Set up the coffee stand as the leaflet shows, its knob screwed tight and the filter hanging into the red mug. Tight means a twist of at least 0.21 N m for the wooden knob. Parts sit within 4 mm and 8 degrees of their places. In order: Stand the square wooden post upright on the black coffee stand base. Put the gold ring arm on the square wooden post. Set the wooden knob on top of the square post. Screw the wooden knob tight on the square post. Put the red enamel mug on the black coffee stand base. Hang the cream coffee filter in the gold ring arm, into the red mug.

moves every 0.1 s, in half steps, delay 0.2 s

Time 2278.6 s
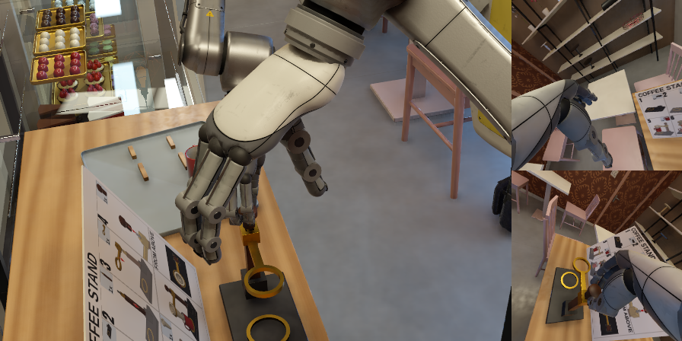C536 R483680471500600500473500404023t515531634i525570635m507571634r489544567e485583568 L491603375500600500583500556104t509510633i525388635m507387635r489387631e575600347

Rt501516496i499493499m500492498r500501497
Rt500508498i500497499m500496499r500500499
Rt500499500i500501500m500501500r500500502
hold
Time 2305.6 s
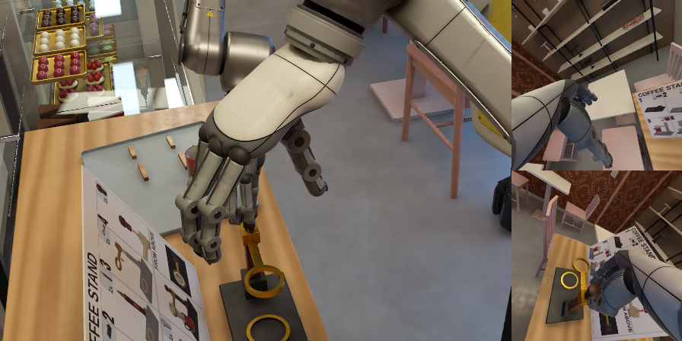C536 R483680471500600500473500404022t515532634i525570635m506569635r489544566e485583568 L491603375500600500583500556104t509510633i525388635m507387635r489387631e575600347

Rt500514496m500493498r500501497
Rt500507498i500497499m500496499r500500499
Rt500501500i500500499m500500499r500499502
Rt500499500i500501500m500501500
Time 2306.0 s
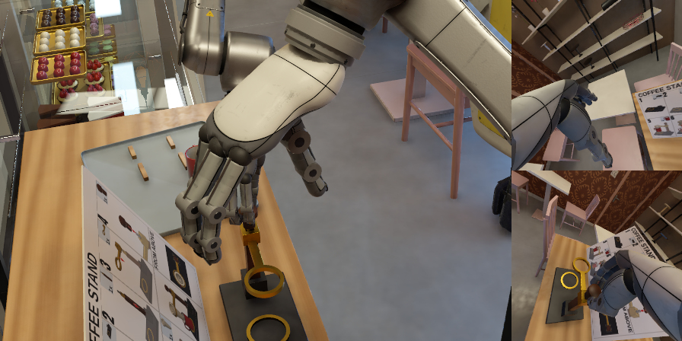C536 R483680471500600500473500404023t515531634i525570635m507569635r489544562e485583568 L491603375500600500583500556104t509510633i525388635m507387635r489387631e575600347

hold
Ri500501500m500501500
Rt500499500i500502500m500501500
Rt499496500i500504500m500505500
Ri500503500m500504500
Rr500500501
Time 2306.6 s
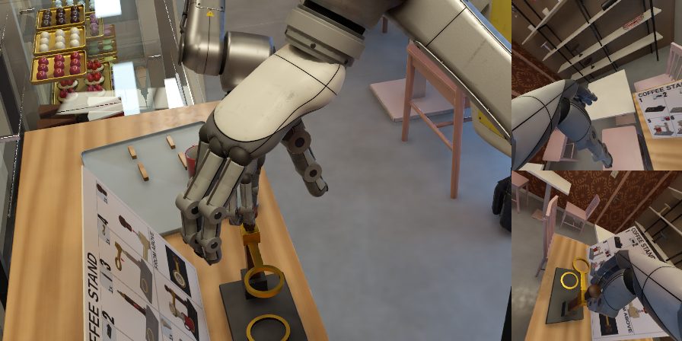C536 R483680471500600500473500404027t515529634i526572635m507572635r489543565e485583568 L491603374500600500583500556104t509510633i525388635m507387635r489387631e575600347

Ri500501500m500502500r500500503
Ri500502500r500500505
hold
Rr500500503
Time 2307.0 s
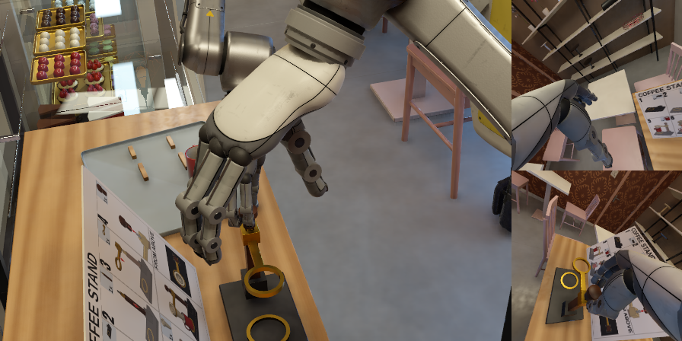C536 R483680471500600500473500404034t514525634i526574635m507575635r489543566e485583568 L491603374500600500583500556104t509510633i525388635m507387635r489387631e575600347

Rr500500502
Rt501503500i500498500m500497500
Rt501505500i500497500m500495500
hold
Rt501504500i500497500m500495500
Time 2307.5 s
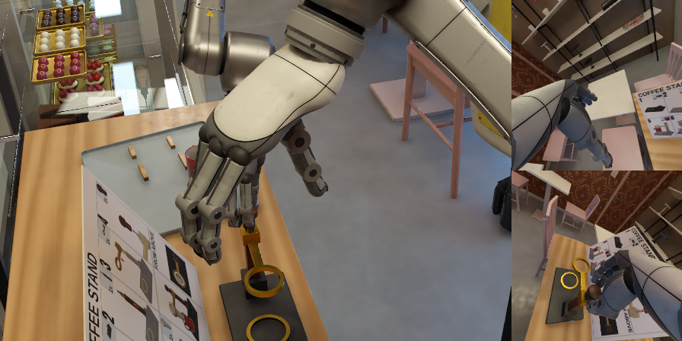C536 R483680471500600500473500404033t515526634i526575635m507575635r489543571e485583568 L491603374500600500583500556104t509510633i525388635m507387635r489387631e575600347

Rt500499500i500497501
Ri500497501
Rt500500499i500499500m500499500
Rt501508499i500499499m500496499r500500499
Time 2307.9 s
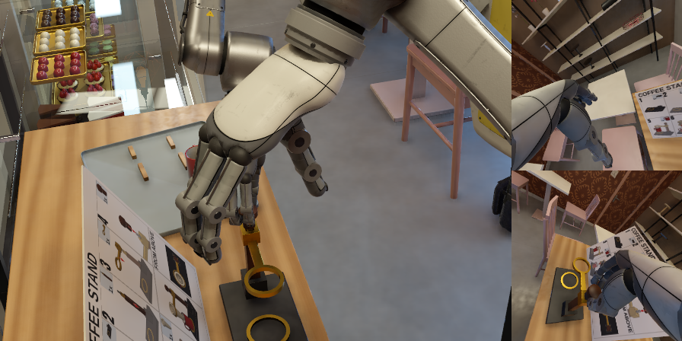C536 R483680471500600500473500404027t515529634i526572635m507570636r489543571e485583568 L491603375500600500583500556104t509510633i525388635m507387635r489387631e575600347

Rt501512498i499497499m500495498r500500497
Rt501511498m500495498
Rt501512497i499496499m500493497r500500497
Rt500505499i500498499m500496499r500500499
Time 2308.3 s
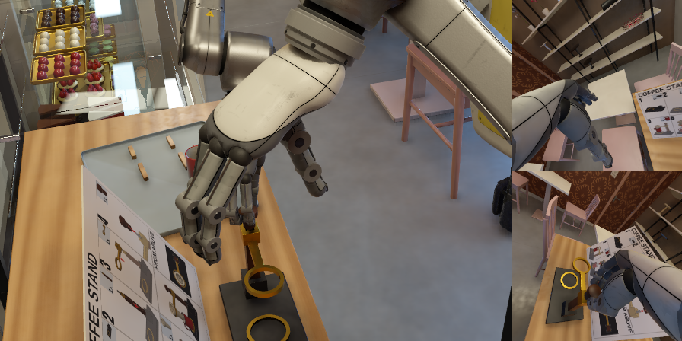C536 R483680471500600500473500404023t515531634i525570635m507570635r489543569e485583568 L491603375500600500583500556104t509510633i525388635m507387635r489387631e575600347

Rt500499500i501500500m500500501r500500502
Ri500501500m500501500
Rt500499500i500502500m500501500
Rt500499500m500501500
Rt500499500i500502500m500502500
Rt499496500i500504500m500505500
Ri500503500m500504500
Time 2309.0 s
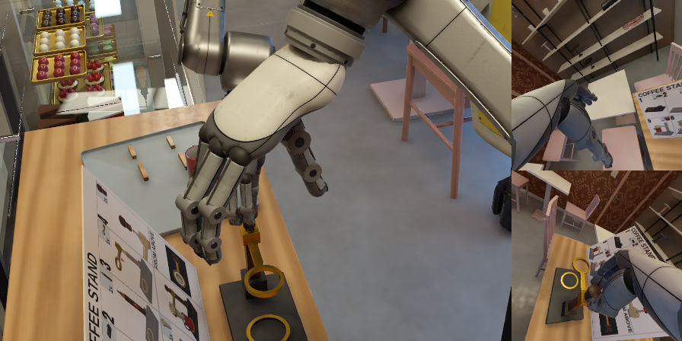C536 R483680471500600500473500404028t515528634i525572635m507571636r489543570e485583568 L491603374500600500583500556104t509510633i525388635m507387635r489387631e575600347

Rt500498500m500504500
Rt500499500i500501500r500500501
hold
Ri500501500
hold
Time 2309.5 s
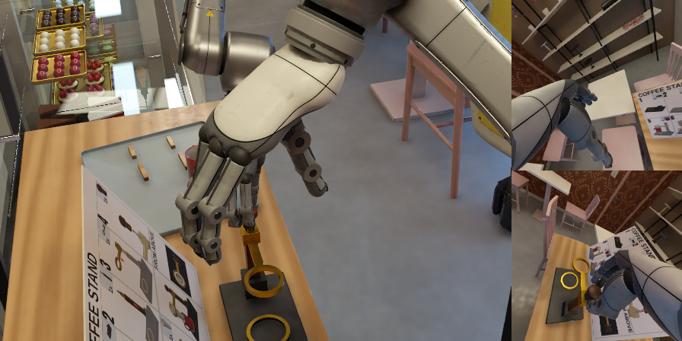C536 R483680471500600500473500404035t514525634i525576635m507577636r489543571e485583568 L491603374500600500583500556104t509510633i525388635m507387635r489387631e575600347

hold
Rt501504500i500498500m500495499
Rt501505500i500497500m500494499
Ri500497500
Rt501504500i500497500m500496500
Rt500499500i500497500
Ri500497500m500500501
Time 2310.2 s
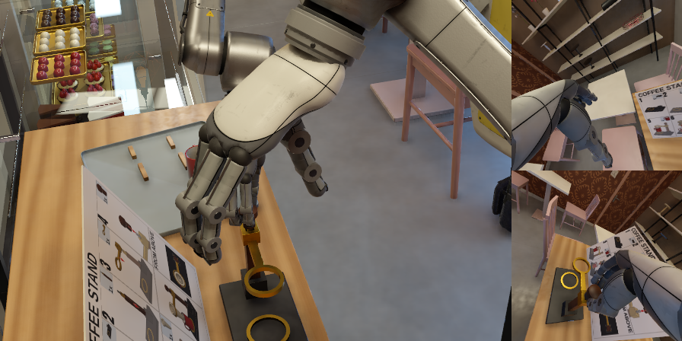C536 R483680471500600500473500404028t515529634i525573635m507571635r489543571e485583568 L491603375500600500583500556104t509510633i525388635m507387635r489387631e575600347

Rt500501500i500501501m500499500
Rt501509498i500499499m500496498r500500499
Rt501513497i499497499m500494498r500500497
Rt501512497
Rt501512497i500496499m500494498r500500497
Rt500506499i500498500m500497499r500500499
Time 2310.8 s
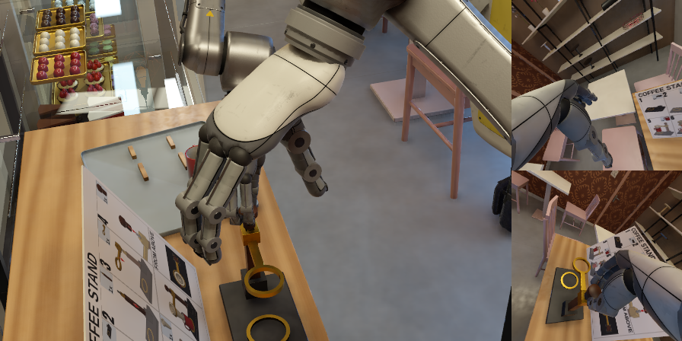C536 R483680471500600500473500404023t515531634i525570635m507570635r489543568e485583568 L491603375500600500583500556104t509510633i525388635m507387635r489387631e575600347

Rt500499500i501500500m500500499r500500502
Ri500501500m500501500
Rt500499500i500501500m500501500
Rt500499500i499502500m500501500
Rt500499500i500502500m500502500
Rt499497500i500503500m500504500
Rm500503500
Rm500503500
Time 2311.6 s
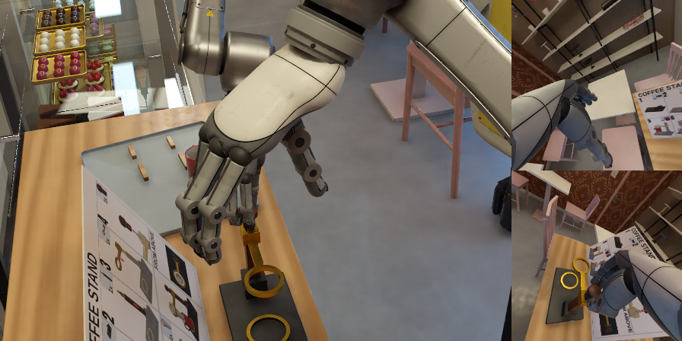C536 R483680471500600500473500404028t515528634i525573635m507572635r489543570e485583568 L491603374500600500583500556104t509510633i525388635m507387635r489387631e575600347

Ri500501500m500502500r500500501
Rt500499500i500502500
Rr500500501
Rr500500501
hold
Rt501504500i500498500m500496500
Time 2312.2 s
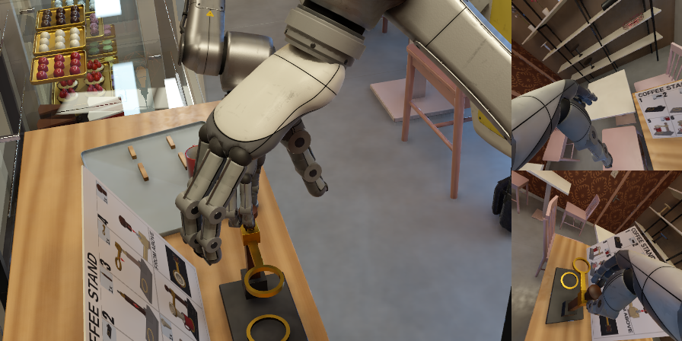C536 R483680471500600500473500404035t514525634i525576635m507576635r489543571e485583568 L491603374500600500583500556104t509510633i525388635m507387635r489387631e575600347

Rt501505500i500497500m500495500
Rm500495500
Rt501504500i500497500m500495500
Rt500499500i500497501m500497500
Ri500497501m500499500
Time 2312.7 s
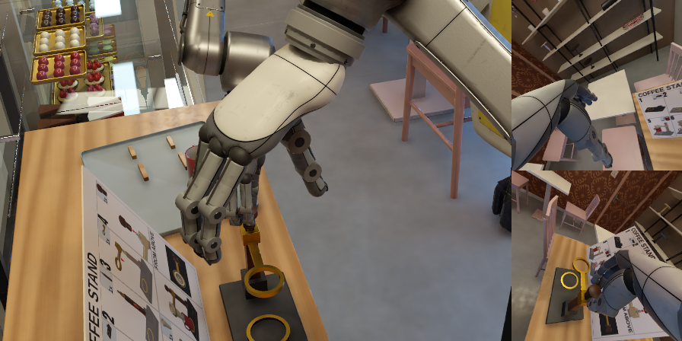C536 R483680471500600500473500404027t515529634i525573635m507571635r489543571e485583568 L491603375500600500583500556104t509510633i525388635m507387635r489387631e575600347

Rt500501499i500501500m500499499
Rt501509498i500498499m500495498r500500499
Rt501513498i499497499m500494498r500500497
Rt501511498
Rt501511498i499497499m499493498r500500497
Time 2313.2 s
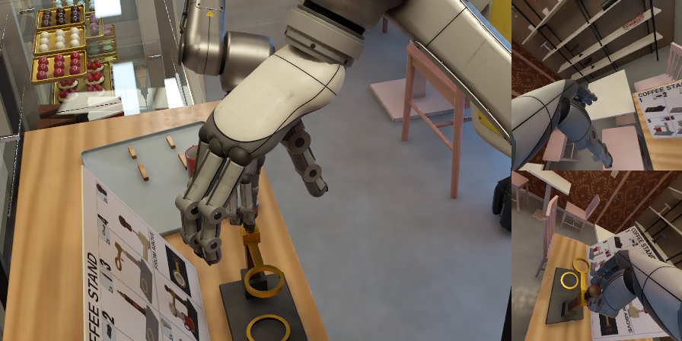C536 R483680471500600500473500404024t515530634i525571635m507570635r489543571e485583568 L491603374500600500583500556104t509510633i525388635m507387635r489387631e575600347

Rt500505499i500498500m500496499r500500499
Rt500499500i501500500m500500499r500500502
Ri500501500m500501500
Rt500499500m500501500
Ri500502500m500501500
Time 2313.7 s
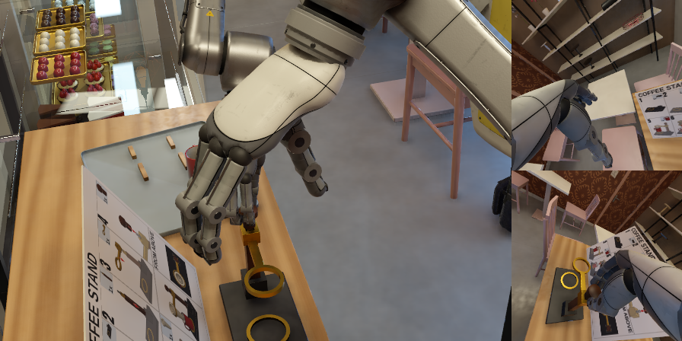C536 R483680471500600500473500404026t515529634i526571635m507571635r489543570e485583568 L491603374500600500583500556104t509510633i525388635m507387635r489387631e575600347

Rt500499500i500502500m500502500
Rt499496500i500504500m500504500
Rt499496499
Rt500498500m500504500
Ri500501500r500500501
Ri500501500
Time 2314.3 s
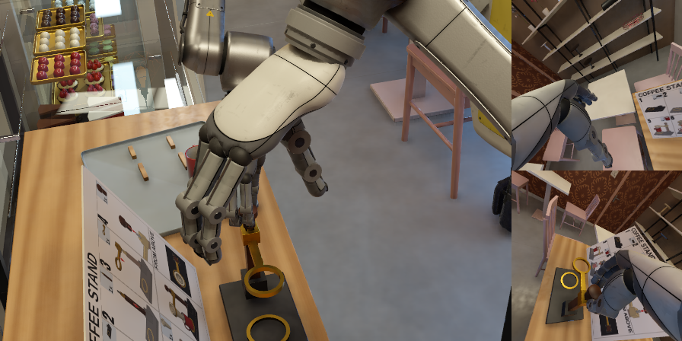C536 R483680471500600500473500404034t514525634i525575635m507575635r489543570e485583568 L491603374500600500583500556104t509510633i525388635m507387635r489387631e575600347

Rt500499500
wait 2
Rt501504500i500497500m500496500
Rt501505500i500496500m500495500
Rm500495500
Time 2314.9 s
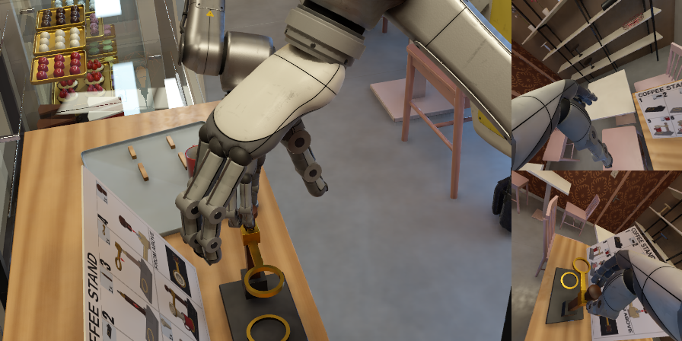C536 R483680471500600500473500404035t514525634i525576635m507576635r489543571e485583568 L491603374500600500583500556104t509510633i525388635m507387635r489387631e575600347

Rt501504500i500496500m500495500
Rt501504500i500496500
Rt500505499i500498500m500498499
Rt501513496i500496498m500495497r500500497
